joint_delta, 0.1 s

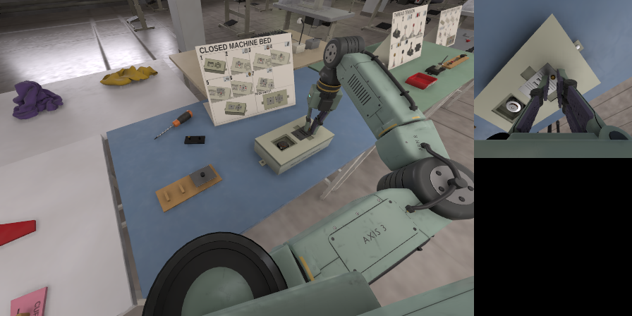R joints 85 97 -77 83 95 -104 -158, 640 -394 80, 0 0 -100, -38 -92 0, 14. Torso joints 619. Base. Head -13 51. Camera 230 -18 493, 62 -15 -77, -23 -97 0

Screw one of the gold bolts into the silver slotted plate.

R500500500500500500502486 B500500500 E500500
